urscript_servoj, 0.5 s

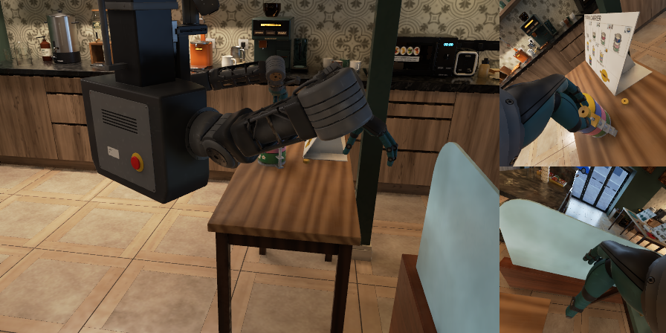R joints 30 118 -15 138 -97 90 -65, 362 -445 1053, 14 5 -99, 26 -96 -1, 96, tips 15 -12 123, 21 106 124, 4 106 125, -13 107 122. L joints 90 15 -79 72 49 -96 80, 677 70 1003, 0 0 -100, -87 -48 0, 20, tips 14 -28 124, 23 -63 125, 5 -63 125, -10 -43 56. Torso joints 416. Base. Camera -628 -878 1438, 70 60 -38, 65 -76 0
servoj([0.5296, 2.0646, -0.2686, 2.4097, -1.6975, 1.5724, -1.1383]) # right
rq_move(0) # right
set_thumb([0.015, -0.012, 0.123]) # right
set_index([0.021, 0.106, 0.124]) # right
set_middle([0.004, 0.106, 0.125]) # right
set_ring([-0.013, 0.107, 0.122]) # right
servoj([1.5702, 0.2622, -1.3729, 1.2504, 0.8618, -1.6714, 1.3924]) # left
rq_move(202) # left
set_thumb([0.014, -0.028, 0.124]) # left
set_index([0.023, -0.063, 0.125]) # left
set_middle([0.005, -0.063, 0.125]) # left
set_ring([-0.010, -0.043, 0.056]) # left
set_torso([0.416])
set_base([0.000, 0.000, 0.0000])

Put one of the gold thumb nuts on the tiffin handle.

servoj([1.5528, 0.2701, -1.3770, 1.2754, 0.8517, -1.6703, 1.4107]) # left
rq_move(240) # left
set_thumb([0.016, -0.041, 0.120]) # left
set_index([0.022, -0.055, 0.123]) # left
set_middle([0.006, -0.058, 0.123]) # left
set_base([0.000, 0.000, -0.0001])
